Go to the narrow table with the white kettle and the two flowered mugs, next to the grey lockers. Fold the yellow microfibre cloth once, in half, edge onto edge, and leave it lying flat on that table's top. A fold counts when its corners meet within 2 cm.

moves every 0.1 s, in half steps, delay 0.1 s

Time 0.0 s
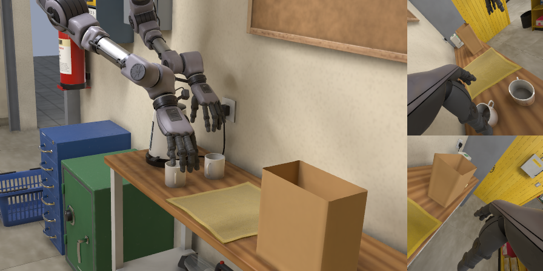C517 R490617575500600500555500416096t515488623i526605624m505606625r484606622l460602603e408529622 L503625688500600500445500584096t515512623i526395624m505394625r484394622l460398603e444546767

hold
R495504491496502498500t500503501i500497501m500496500r500496500l501497501 L499500493t500497501i500503501m500504500r500504500l501503501
R488510479492504494500t500507501i499493501m500493500r501493500l501495503 L494498484499502502500t500493501i499507501m500507500r501507500l501505503
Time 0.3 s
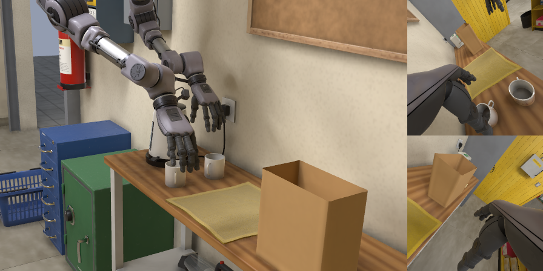C517 R490617575500600500555500416096t515488623i526605624m505606625r484606622l460602603e408529622 L503625688500600500445500584096t515512623i526395624m505394625r484394622l460398603e444546767

R475516464485508489500t500510501i499490501m500490500r501490500l501493503 L488496470498504504500t500490501i499510501m500510500r501510500l501507503
R467522453480510486500t500511500i499490500m500490500r501490500l501494503 L485494462498506504500t500489500i499510500m500510500r501510500l501506503
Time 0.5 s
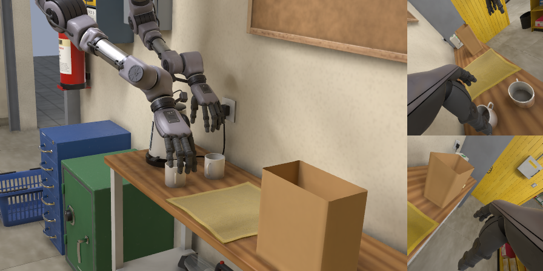C517 R489618572503600496553495415092t515493624i525599626m505601625r484600622l461598605e407530622 L502624685499600500446500584092t515507624i525401626m505399625r484399622l461402605e443546766

R457526446476510482500t500510500i499491500m500489500r501490500l501495502 L484494450498508504500t500490500i499509500m500511500r501510500l501505502
R452522442473506478500t500510500i499490500m500489500r501490500l501494502 L483494443499508506500t500490500i499510500m500511500r501510500l501506502
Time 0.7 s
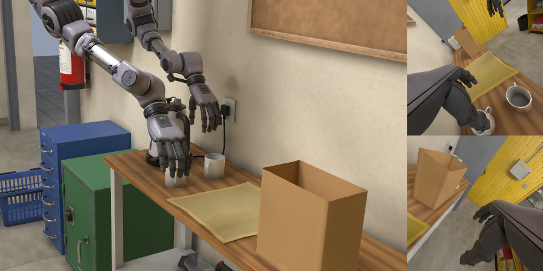C517 R485620567508599488549486414078t515500624i525593626m505594625r485594622l462594607e404534623 L500624681498600499448500585078t515500624i525407626m505406625r485406622l462406607e442548763

R444522449472502475500t500510500i499490500m500489500r501490500l502492502 L479492437499510506500t500490500i499510500m500511500r501511500l502508502
R445518458471498473500t500511500i499490500m500489500r501489500l502491501 L477492436498510508500t500489500i499510500m500511500r501511500l502509501
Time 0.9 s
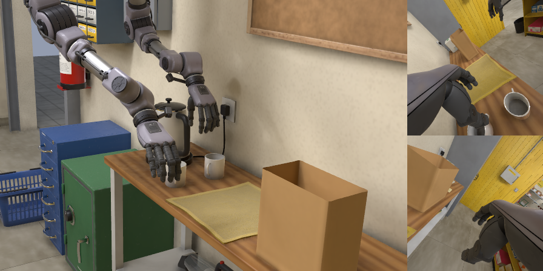C517 R480623560516596479546474415065t515506624i524586626m505587625r486587622l463590608e400538625 L499623675496600499451499587065t515494624i524414626m505413625r486413622l463410608e441551758

R448512471475492473500t500511500i499490500m500489500r501489500l502490501 L477492436498510508500t500489500i499510500m500511500r501511500l502510501
R449508482477484474500t500510500i499490500m500489500r501489500l502491500 L478492434498512508500t500490500i499510500m500511500r501510500l502509500
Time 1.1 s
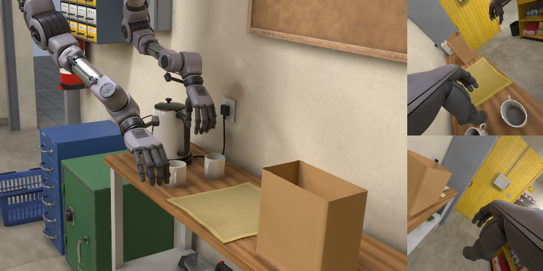C517 R475624556525592469544461419052t515513624i523580626m505580625r486580622l464583609e395543627 L496622668493600498454498589052t515487624i523420626m505420625r486420622l464417609e439554753

R455504496484482479500t500509500i499495500m500495500r500495500l502491500 L479494441497510507500t500491500i499505500m500505500r500505500l502510500
R470502508492482485500t500502500i500495500m500496500r500495500l501496500 L486494456497508505500t500498500i500505500m500504500r500505500l501504500
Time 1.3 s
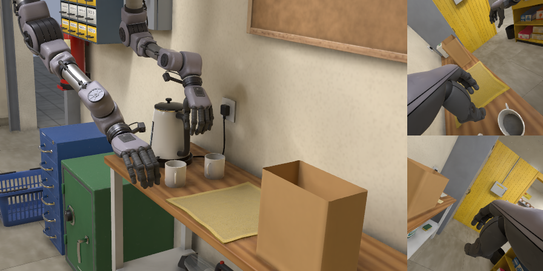C517 R470625554535587465545451425039t515519624i523574626m505573625r487573622l466577609e389548630 L493621661490600498458498591039t515481624i523426626m505427625r487426622l466423609e438556746

R480496510493486488500t500503500l501495500 L490496469497506505500t500497500l501504500
R482494509494486490500t500503499i500495499e477516520 L490494469498506504500t500497499i500505499l501503500
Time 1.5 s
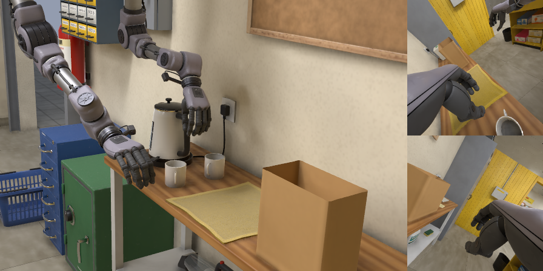C517 R468625555541584465547447429035t515521624i523572626m505572625r487571622l466574609e384551631 L492621657488599498460498592035t515479624i523428626m505429625r487428622l466426609e437558742

R481494517496482489500t499500500i500499500m500499500l500499500e484516534 L487496463499506506500t499500500i500501500m500501500l500501500
R479490530501472489500t500501500l500499500 L482494449498508508500t500499500l500501500
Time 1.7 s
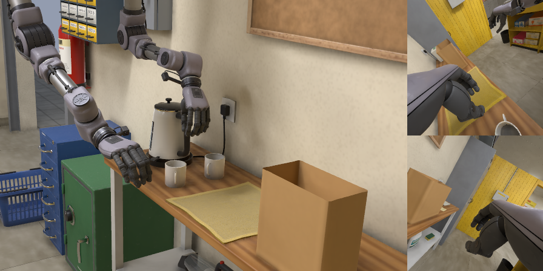C517 R466624556546582465549444433031t515524624i522569625m505571625r487570622l467572609e381552633 L491620654487599497462498593031t515476624i522431625m505430625r487430622l467428609e437558739

R477490544504466491500i500501500 L481494438496510509500i500499500
R475488552507464495500 L478492434496512509500
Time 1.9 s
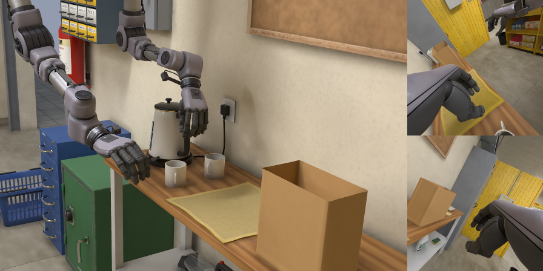C517 R464623560553580471554442439032t515523624i523570626m505570625r487570622l467572609e380554638 L489620648483599497465497594032t515477624i523430626m505430625r487430622l467428609e437560734

R473488556512466499500 L478492434497512507500
R467486555515466505500 L478490434497512507500
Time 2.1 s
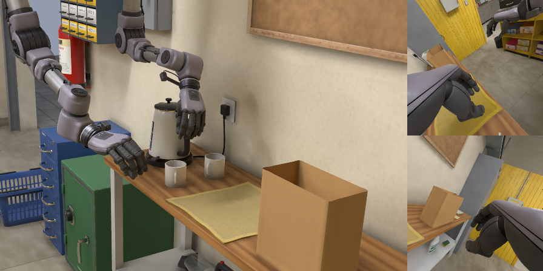C517 R462622566557580480560443444031t515524624i523570625m505570625r487570622l467571609e376556642 L486619641480598496470497595031t515476624i523430625m505430625r487430622l467429609e437561728

R459486549518470513500 L478492434498512510500
R450486540519476520500 L478492434498512510500
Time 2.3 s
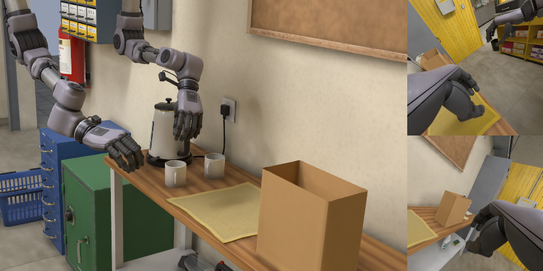C517 R458620573557582492568448449031t515524624i523570625m505570625r487570622l467571609e373558646 L484618635477597496474498596031t515476624i523430625m505430625r487430622l467429609e437561721

R443484531521484526500 L480492435496512509500
R434482522521492530500 L476492438496510509500
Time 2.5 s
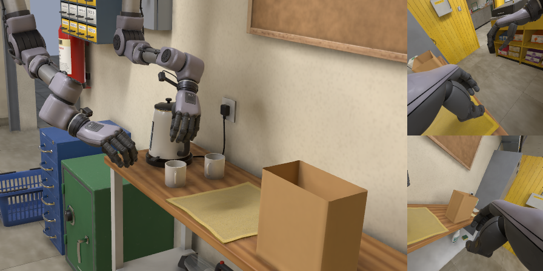C517 R452619577550587502576457451031t515524624i523570625m505570625r487570622l467571609e370559649 L482617628474596496478498598031t515476624i523430625m505430625r487430622l467429609e437561715

R431482514519500534500 L480494444497510507500
R428480508519506534500 L483494448497510505500
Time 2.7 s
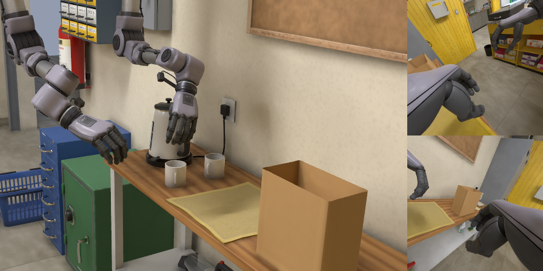C517 R445617579540591509581469450031t515524624i523570625m505570625r487570622l467571609e368559653 L479617621471596496482498598031t515476624i523430625m505430625r487430622l467429609e438561709

R430478502516510532500 L486494456497508505500
R436478499511512528500 L489494464497506505500
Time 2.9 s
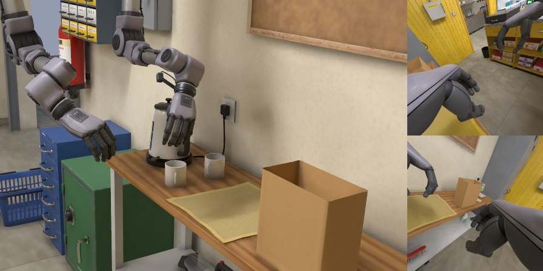C517 R436615580529594515582483446031t515524624i523570625m505570625r487570622l467571609e367560655 L477616616469595496486499599031t515476624i523430625m505430625r487430622l467429609e439560704

R450482498509512522500 L491496473498504504500
R463486498507510517500 L494498480499502502500
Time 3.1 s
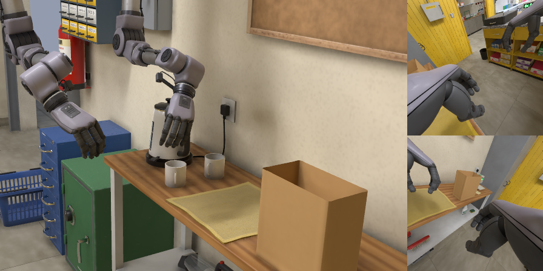C517 R430613580521596517581493442031t515524624i523570625m505570625r487570622l467571609e365560657 L476615613467594496488500599031t515476624i523430625m505430625r487430622l467429609e439560700

R475490497506508512500 L495498487499502502500
R487494498502504505500
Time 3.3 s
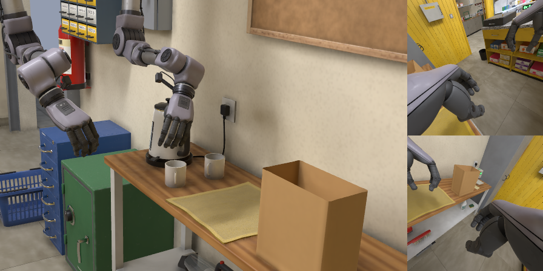C517 R426612580516597519579499439031t515524624i523570625m505570625r487570622l467571609e365560657 L475615611466594496488500599031t515476624i523430625m505430625r487430622l467429609e440559698

hold
hold
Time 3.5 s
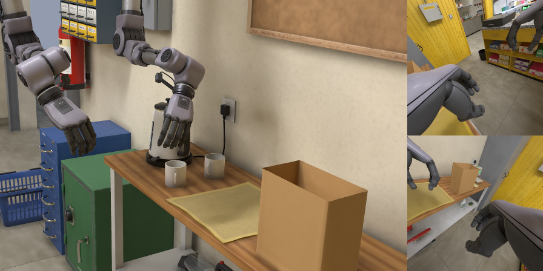C517 R425611580515597519578500438031t515524624i523570625m505570625r487570622l467571609e364560657 L475615610466594496489500599031t515476624i523430625m505430625r487430622l467429609e440559698

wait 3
B501498503
B503495509
